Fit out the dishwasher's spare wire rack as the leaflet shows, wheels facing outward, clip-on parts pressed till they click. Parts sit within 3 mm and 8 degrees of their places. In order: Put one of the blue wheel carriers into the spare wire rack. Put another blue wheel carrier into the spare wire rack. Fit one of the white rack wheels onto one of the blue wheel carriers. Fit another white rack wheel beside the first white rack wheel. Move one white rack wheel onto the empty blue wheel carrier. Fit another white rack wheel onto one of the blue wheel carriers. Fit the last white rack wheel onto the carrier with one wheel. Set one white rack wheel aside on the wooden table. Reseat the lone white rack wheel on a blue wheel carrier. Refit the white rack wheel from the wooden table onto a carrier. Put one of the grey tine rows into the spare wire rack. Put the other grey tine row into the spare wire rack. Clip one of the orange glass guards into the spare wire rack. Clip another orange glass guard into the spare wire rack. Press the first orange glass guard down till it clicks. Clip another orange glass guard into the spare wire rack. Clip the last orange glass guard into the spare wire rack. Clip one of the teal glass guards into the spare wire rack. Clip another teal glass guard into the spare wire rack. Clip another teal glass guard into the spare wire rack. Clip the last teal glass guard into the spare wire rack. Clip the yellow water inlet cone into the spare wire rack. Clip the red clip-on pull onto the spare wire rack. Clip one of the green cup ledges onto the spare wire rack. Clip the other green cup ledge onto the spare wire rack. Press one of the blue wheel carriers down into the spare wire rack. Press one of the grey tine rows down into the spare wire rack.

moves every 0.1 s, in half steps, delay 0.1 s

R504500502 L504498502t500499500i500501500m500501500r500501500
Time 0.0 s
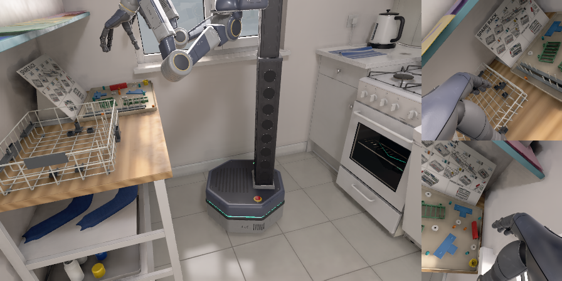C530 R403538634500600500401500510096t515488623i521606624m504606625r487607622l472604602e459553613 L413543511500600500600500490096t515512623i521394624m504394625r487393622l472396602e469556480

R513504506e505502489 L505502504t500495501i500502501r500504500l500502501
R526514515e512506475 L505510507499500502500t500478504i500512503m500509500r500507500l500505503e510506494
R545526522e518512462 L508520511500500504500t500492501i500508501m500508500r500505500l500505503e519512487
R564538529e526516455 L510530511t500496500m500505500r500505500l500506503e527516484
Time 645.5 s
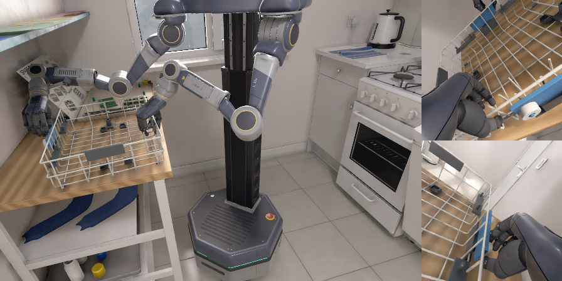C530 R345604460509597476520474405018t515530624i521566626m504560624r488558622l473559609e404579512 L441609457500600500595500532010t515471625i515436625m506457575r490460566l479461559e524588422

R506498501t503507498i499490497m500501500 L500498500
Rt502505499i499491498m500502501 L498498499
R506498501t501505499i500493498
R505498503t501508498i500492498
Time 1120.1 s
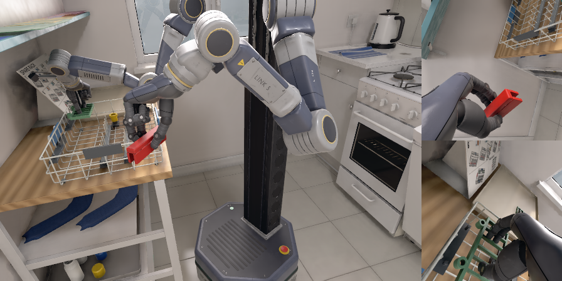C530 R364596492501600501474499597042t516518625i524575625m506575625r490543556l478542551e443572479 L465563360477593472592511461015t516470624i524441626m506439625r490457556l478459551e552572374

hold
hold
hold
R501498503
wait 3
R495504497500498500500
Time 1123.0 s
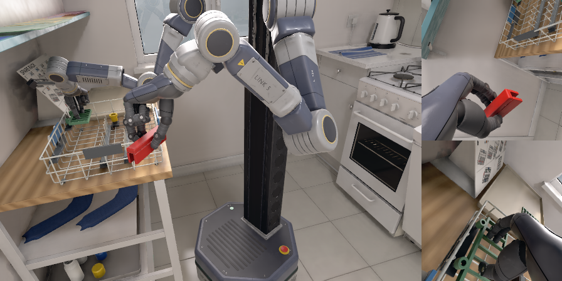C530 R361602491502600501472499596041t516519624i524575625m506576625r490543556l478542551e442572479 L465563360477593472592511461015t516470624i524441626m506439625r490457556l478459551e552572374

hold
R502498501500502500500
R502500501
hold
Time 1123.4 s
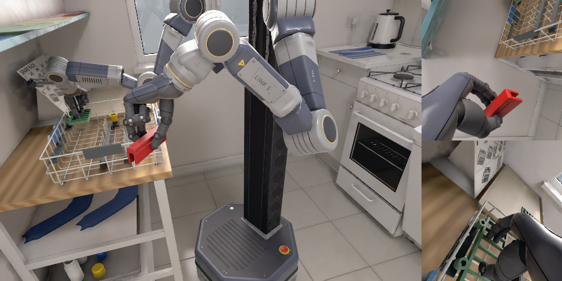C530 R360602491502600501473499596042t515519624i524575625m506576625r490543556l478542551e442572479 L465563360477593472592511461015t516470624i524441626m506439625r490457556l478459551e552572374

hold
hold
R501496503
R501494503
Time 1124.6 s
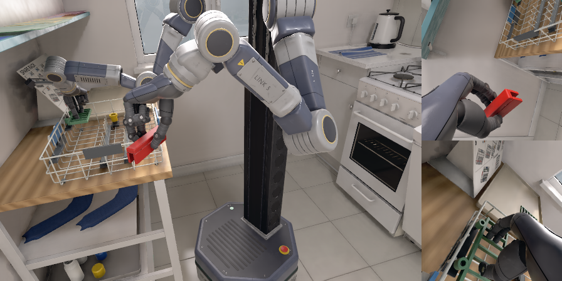C530 R360601491502600501475499597042t515519624i524575625m506576625r490543556l478542551e441571478 L465563360477593472592511461015t516470624i524441626m506439625r490457556l478459551e552572374

hold
R504500502
hold
R504502502
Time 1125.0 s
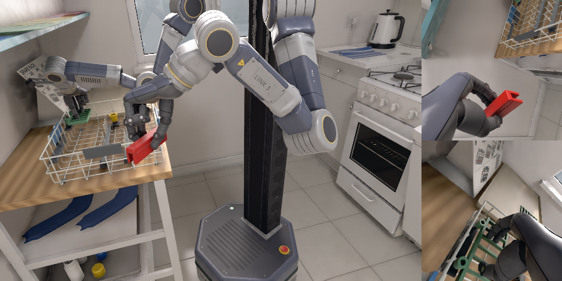C530 R360601491502600501475499597041t516519624i524575626m506576625r490543556l478542551e441571479 L465563360477593472592511461015t515470625i524441626m507439625r490457556l478459551e552572374

hold
R501500503
hold
hold
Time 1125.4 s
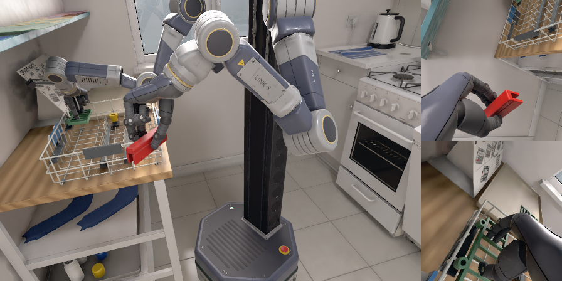C530 R361602491502600501475499597042t516519624i524575625m506576625r490543556l478542551e442571479 L465563360477593472592511461015t515470625i524441626m507439625r490457556l478459551e552572374

hold
R503498499 Lt503478492i497513495
hold
hold
hold
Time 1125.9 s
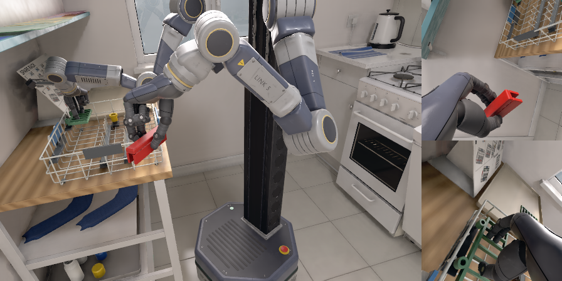C530 R361602491502600501475499597041t516519624i524575626m506576625r490543556l478542551e442571479 L465563360477593472592511461015t515470625i523441626m507439625r490457556l478459551e552572374

R504500502498500504500
R505500503497500507500
R505500503496500509500
R505500503497500510500
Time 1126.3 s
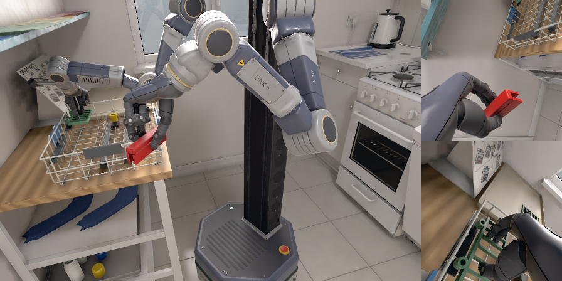C530 R361602491498600500474500597041t516519624i524575626m506576625r490543556l478542551e443572479 L465563360477593472592511461015t515470624i523441626m507439625r490457556l478459551e552572374

R506500501497500510500
R506502501497500510500
hold
hold
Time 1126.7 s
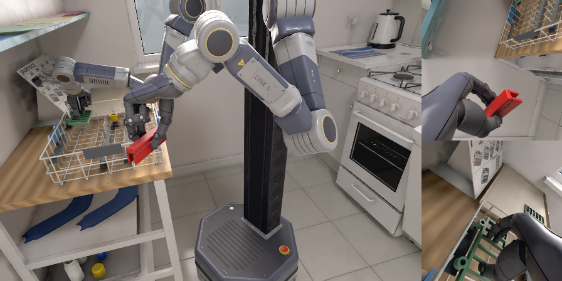C530 R361602491491600498474500597041t516519624i524575626m506576625r490543556l478542551e447575480 L465563360477593472592511461015t515470624i523441626m507439625r490457556l478459551e552572374

hold
R501500503
R501502503
R501502503 Lt504479493i498512496
R500502500500498500500
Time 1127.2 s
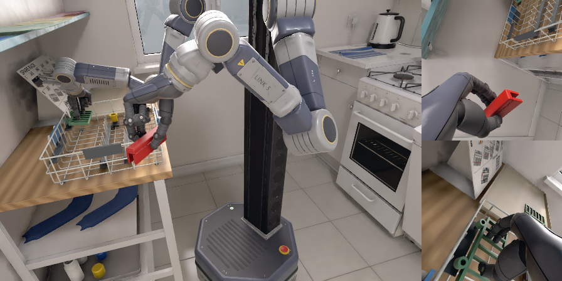C530 R361603491491600498474500597041t516519624i524575625m506576625r490543556l478542551e447575480 L465563360477593472592511461015t515470624i523441626m507439625r490457556l478459551e552572374

hold
R499500502
R499500502
hold
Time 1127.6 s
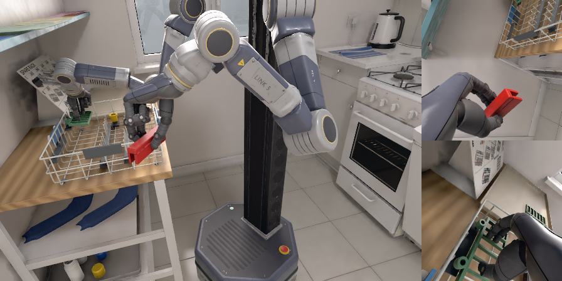C530 R361603491491600498474500596041t516519624i524575626m506576625r490543556l478542551e447575480 L465563360477593472592511461015t516470625i523440626m507440625r490457556l478459551e552572374

R500498500
R498498499
Lt502478492
hold
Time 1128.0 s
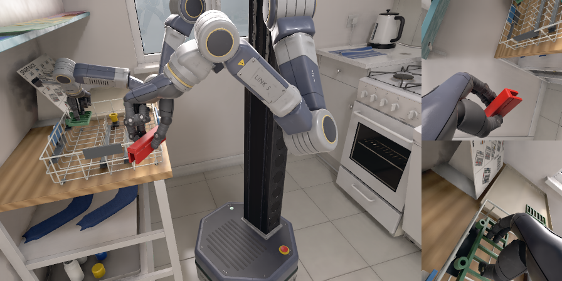C530 R361603491492600498474500596041t516519624i524575626m506576625r490543556l478542551e447575480 L465563360477593472592511461015t516470625i523440626m507440625r490457556l478459551e552572374

hold
R500498500501500498500
R498496499501500494500 Lt502479493m499508496
R498496499502500492500
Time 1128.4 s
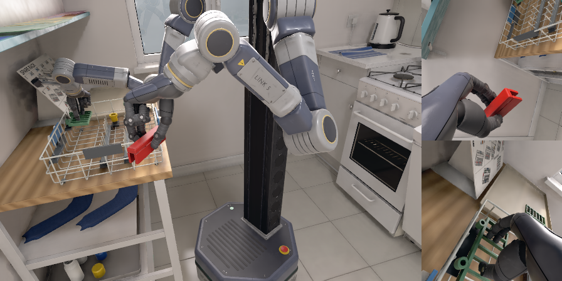C530 R361603491493600498474500597041t516519624i524576626m506576625r490543556l478542551e446575480 L465563360477593472592511461015t516469624i523440626m507440625r490457556l478459551e552572374

R500496500502500492500
R500498500503500490500
R500500500502500492500
R499500502503500495500
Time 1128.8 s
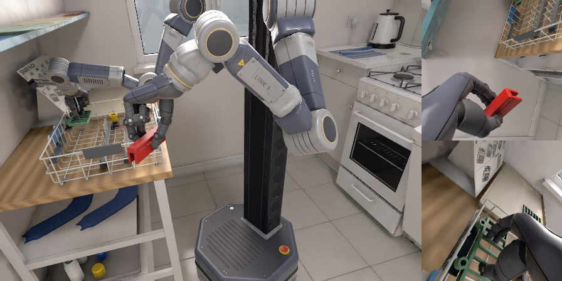C530 R360603491500600500474500597041t515519624i524575626m506576625r490543556l478542551e443572479 L465563360477593472592511461015t516469624i523440626m507440625r490457556l478459551e552572374

R499502502502500496500
R500502500
R502502501501500498500
hold
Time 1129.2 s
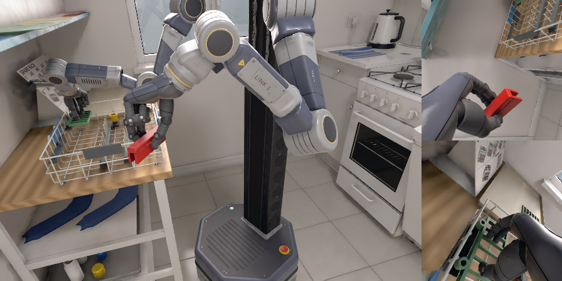C530 R360603491502600501474500597041t515519624i524575626m506576625r490543556l478542551e442571479 L465563360477593472592511461015t516469624i523440626m507440625r490457556l478459551e552572374

hold
Lt501479493i499513495
hold
R502500501
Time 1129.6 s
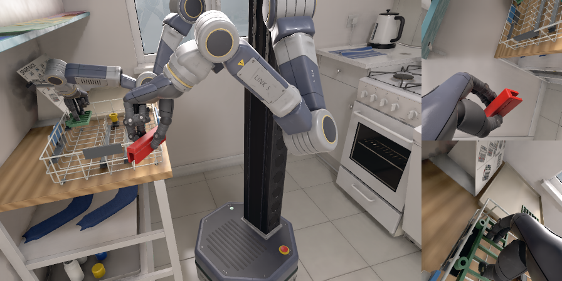C530 R360604491503600501474499597042t516519624i524575626m506576625r490543556l478542551e442571479 L465563360477593472592511461015t516470624i524441626m507439625r490457556l478459551e552572374

R500502500
R500504500
R500504500
R500506500
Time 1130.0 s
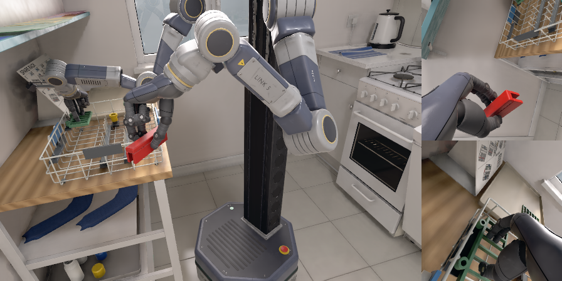C530 R360604491503600501474499597041t515519624i524575626m506576625r490543556l478542551e441571479 L465563360477593472592511461015t515470624i525441626m507439625r490457556l478459551e552572374

R500506500
hold
R502502501
hold
hold
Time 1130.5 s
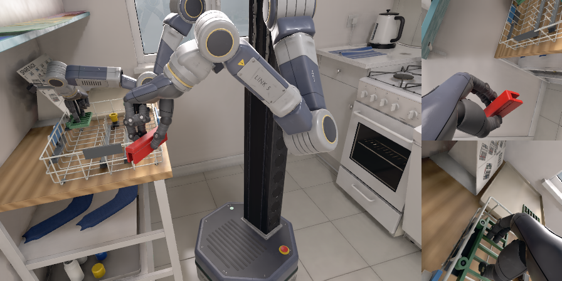C530 R360605491503600501474499597041t515519624i524575626m506576625r490543556l478542551e442571479 L465563360477593472592511461015t515470624i525441626m507439625r490457556l478459551e552572374

hold
hold
R500502500 Lt504479493
R500504500
hold
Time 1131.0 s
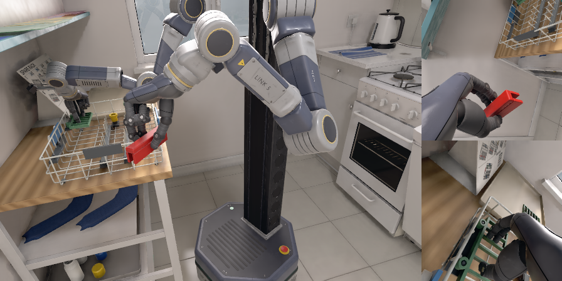C530 R360606491503600501474499597041t515519624i524575626m506576625r490543556l478542551e442571479 L465563360477593472592511461015t515470624i525441626m507439625r490457556l478459551e552572374

hold
R501500503
R501498503t502511499i500494499m499494499
Rt500504500i500498500m500498500
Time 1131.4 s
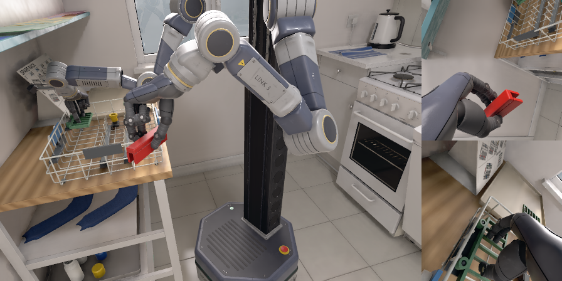C530 R360606491503600501474499597042t515519624i524575625m506576625r490543556l478542551e442571479 L465563360477593472592511461015t516470625i525441626m507439625r490457556l478459551e552572374

Rt500499500i500501500m500501500
Rt500498500i500502500m500502500
Ri500502500m500502500
hold
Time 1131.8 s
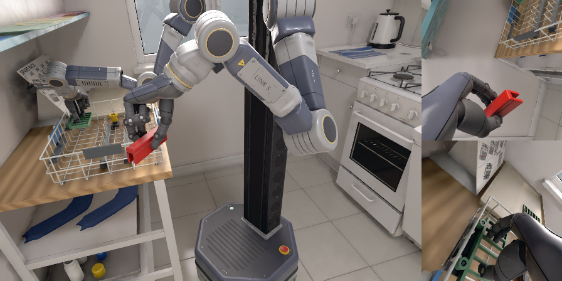C530 R360606491503600501474499597045t515516625i524577626m506577625r490543556l478542551e442571479 L465563360477593472592511461015t516470625i525441626m507439625r490457556l478459551e552572374

hold
hold
R502498501
R502494501m501502500
R502490501
